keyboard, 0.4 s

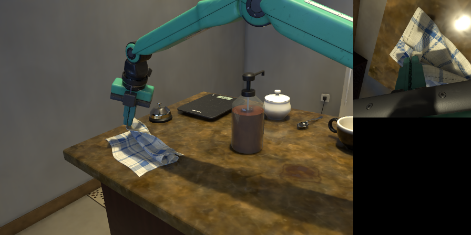R -165 321 800, -28 94 20, 95 29 -5, 2. Camera 1386, -2 37 93, 100 7 0

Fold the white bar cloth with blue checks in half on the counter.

> a9 f17 w2
